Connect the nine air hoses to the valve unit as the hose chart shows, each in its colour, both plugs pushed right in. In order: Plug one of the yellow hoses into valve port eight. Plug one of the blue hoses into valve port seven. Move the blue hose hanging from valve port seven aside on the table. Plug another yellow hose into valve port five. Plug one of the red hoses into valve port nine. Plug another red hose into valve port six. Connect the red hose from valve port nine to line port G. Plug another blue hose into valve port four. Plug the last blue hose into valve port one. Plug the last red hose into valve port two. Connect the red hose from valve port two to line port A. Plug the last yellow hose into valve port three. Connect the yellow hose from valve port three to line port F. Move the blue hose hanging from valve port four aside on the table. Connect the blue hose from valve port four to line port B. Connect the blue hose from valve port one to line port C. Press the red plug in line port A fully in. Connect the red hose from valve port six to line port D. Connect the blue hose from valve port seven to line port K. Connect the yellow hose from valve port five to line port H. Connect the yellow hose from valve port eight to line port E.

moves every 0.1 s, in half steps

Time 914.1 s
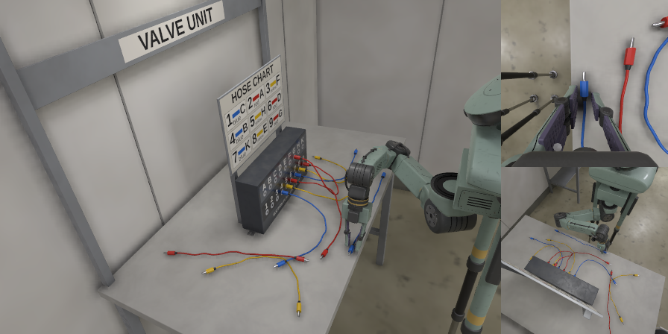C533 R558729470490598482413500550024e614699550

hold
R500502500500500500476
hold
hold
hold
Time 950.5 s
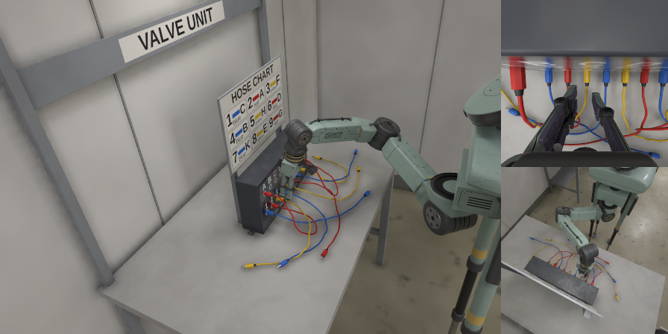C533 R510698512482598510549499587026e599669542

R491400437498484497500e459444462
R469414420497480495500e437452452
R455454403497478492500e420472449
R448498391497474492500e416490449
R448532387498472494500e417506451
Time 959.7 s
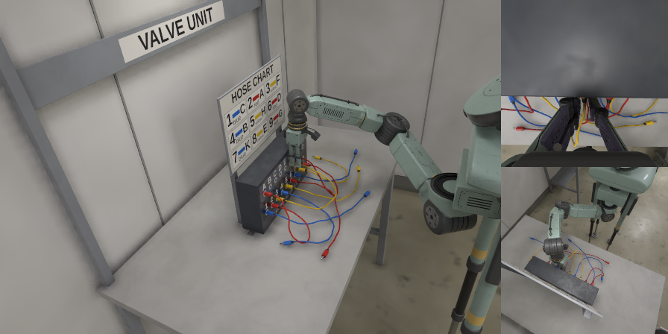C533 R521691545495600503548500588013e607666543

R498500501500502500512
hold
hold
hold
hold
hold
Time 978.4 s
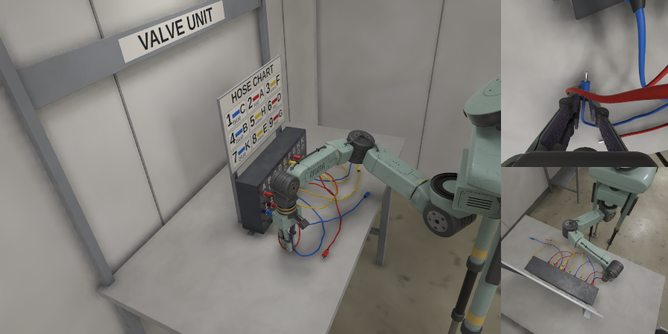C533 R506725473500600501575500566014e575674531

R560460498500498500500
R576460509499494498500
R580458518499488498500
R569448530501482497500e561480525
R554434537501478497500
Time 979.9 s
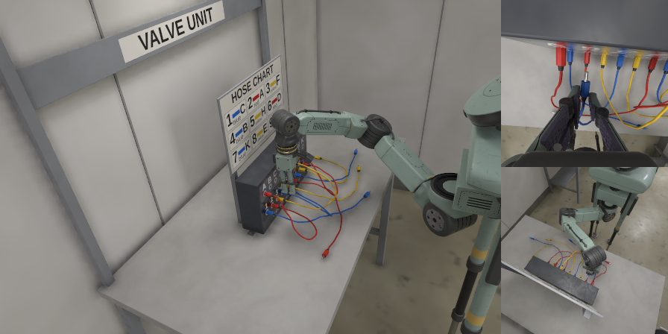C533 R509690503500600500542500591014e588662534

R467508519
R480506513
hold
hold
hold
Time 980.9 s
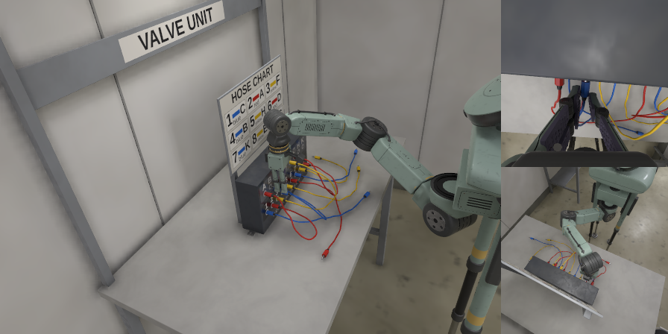C533 R504691506500600500542500591014e584663532

R489500505501500502500
R489500505
R489500505
R487500506
R485500507
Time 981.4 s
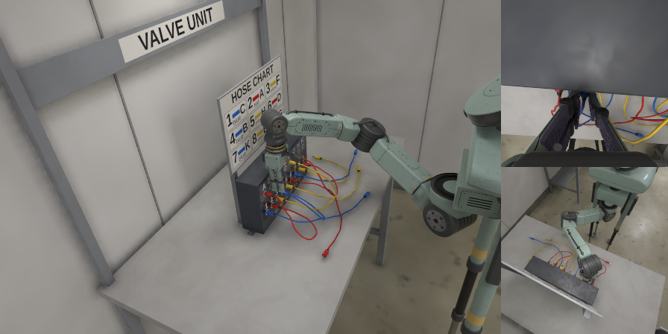C533 R502691508500600501542500591014e582663531

R485500507502500503500
R484500508
R480500510502500506500
hold
R492500503500500504500e504494500
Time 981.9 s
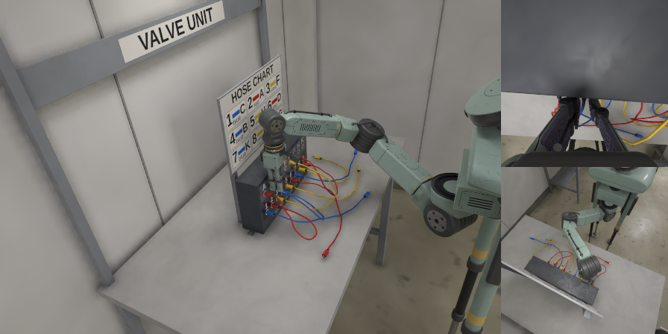C533 R501690508500600500542500591014e581663531

R497500499501500502500
R500500500
hold
hold
R497500499500500500512
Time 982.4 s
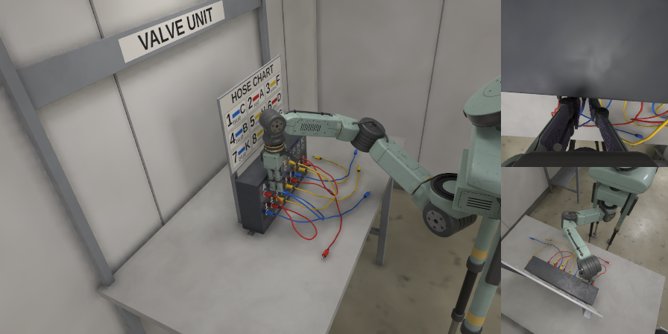C533 R501691508499600501542499591014e582662531

hold
hold
hold
R503496498
R511476495
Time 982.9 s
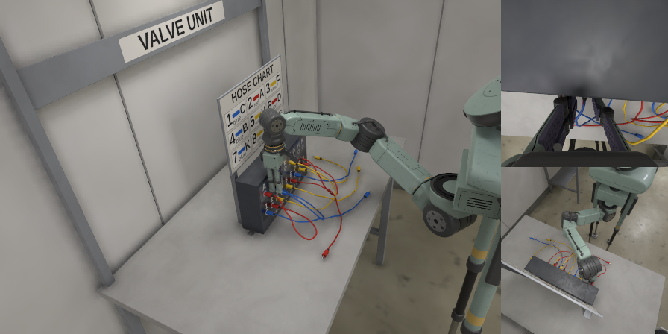C533 R501690508500600501542499591026e582662530

R524458492500502500500
R553456495500512500500
R582470503500522500508e572478528
R603492520500538500500
R608510533500552500500
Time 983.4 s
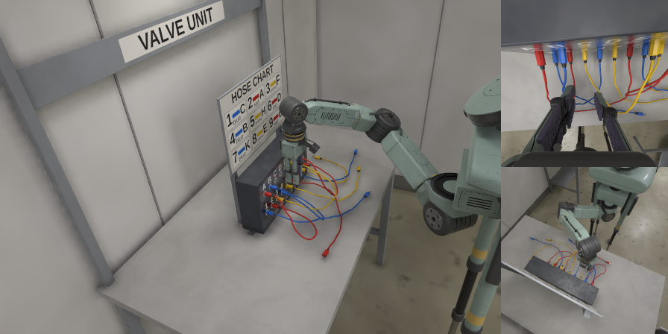C533 R520683510499600502561500579034e596658535

R607518539500560500500
R604518538500566500500e616496524
R602516538500568500500e616492512
R602518538499570498500e615492503
R596520536499570498500e610494495
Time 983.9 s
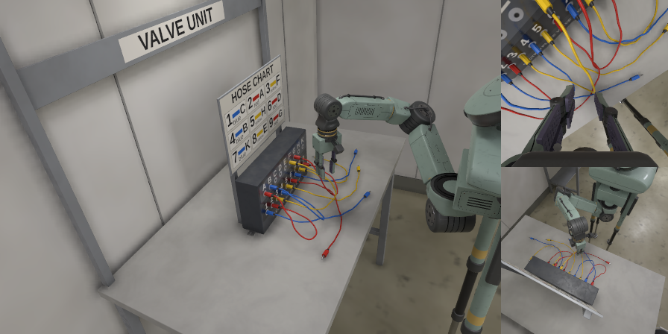C533 R547688520499600503595500530034e627657541

R593524536502570499500e607498490
R590538533502570499500e601510488
R587552533499570498500e595524490
R580564530499568498500
R577570529502564499500
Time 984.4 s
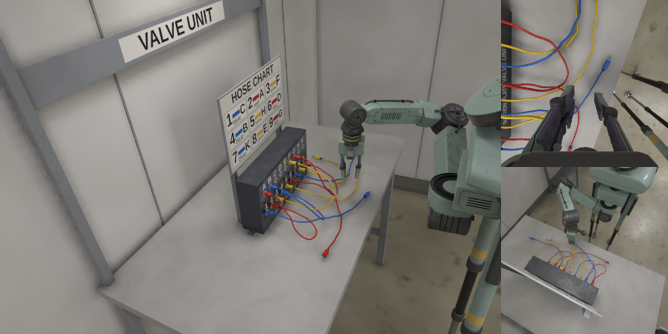C533 R570701528501600504594500467034e654661538

R574570527502556499500
R570570525501548497500
R553566521501536497500
R535558514500524500500
R520544506500512500500
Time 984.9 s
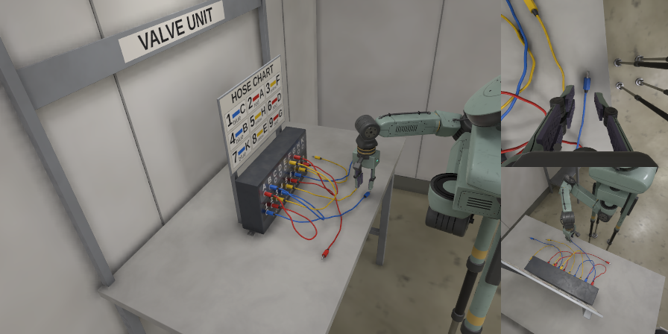C533 R584718533503600504577500436034e671668532

R508528502e510506496
R501516502
R500508500
R500502500
hold
hold
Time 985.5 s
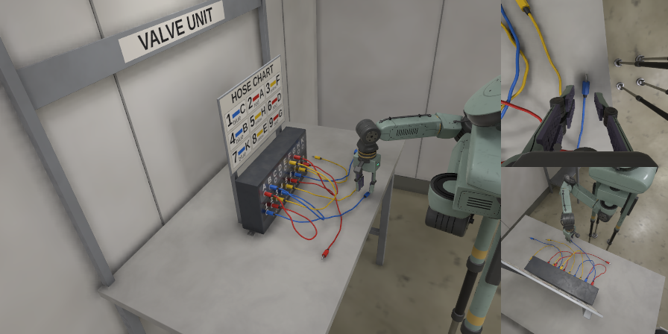C533 R585721534503600504577500436034e673669532

R500502500500502500500
R498516497500506500500
R496530493500510500493
R496534493500510500500
R500528496500506500490
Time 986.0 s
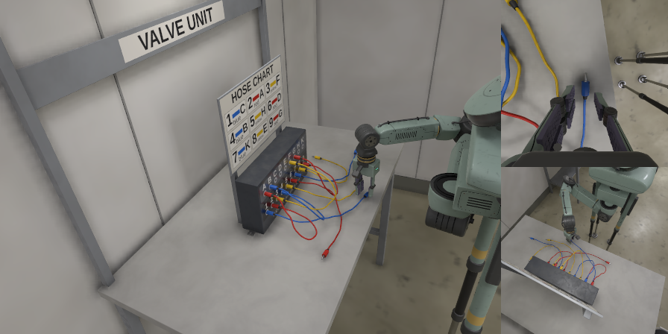C533 R584726533504600504573500432031e672670533

R501520497
R500512500501502502500
R500506500
R500502500500500500500
hold
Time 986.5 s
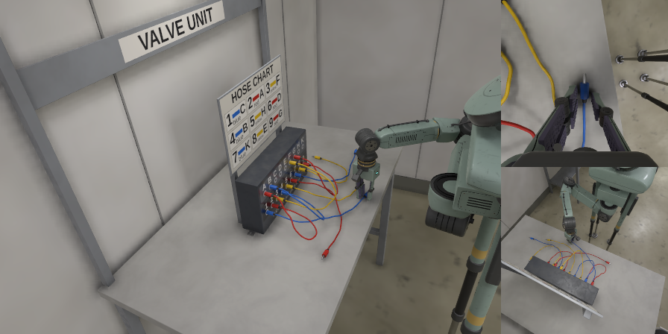C533 R584729532503600504572500431024e673672533

R500500500500500500476
hold
hold
hold
hold
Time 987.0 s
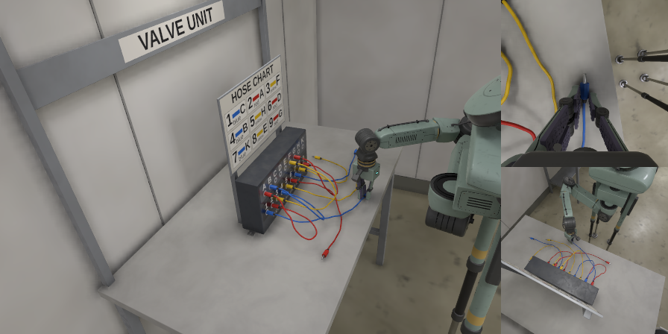C533 R584729532503600504572500431014e673672533

hold
hold
hold
hold
hold
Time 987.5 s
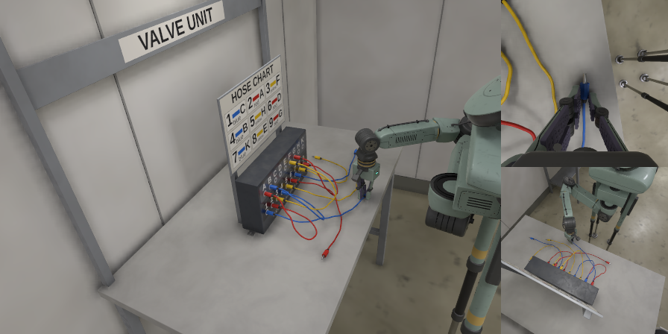C533 R584729532503600504572500431013e673672533

R497476499500498500500
R493450497500492500500
R481428493500478500500e477468500
R465418489499464498500
R450414484499450498500
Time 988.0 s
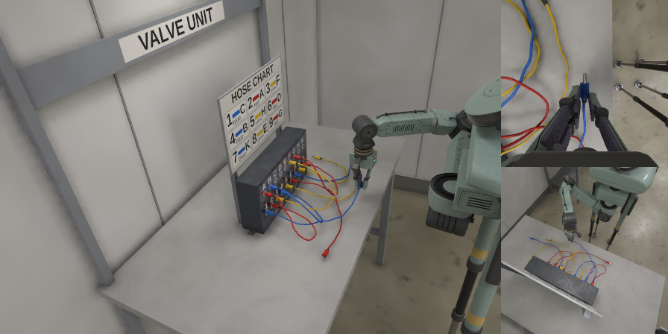C533 R579713531503600505585500447013e668666534

R441416481500440500500
R435424479500436500500
R434426478500432500500
R431432477500430500500e416484520
R427440478500428500500e412484515
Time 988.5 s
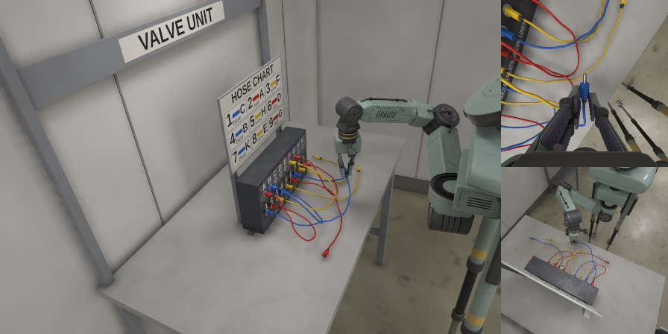C533 R561693525500600505600500505013e648661540

R419456476500428500500
R414474476501430502500
R407482476501430502500
R402486476501432502500
R395488476501434502500e391502493
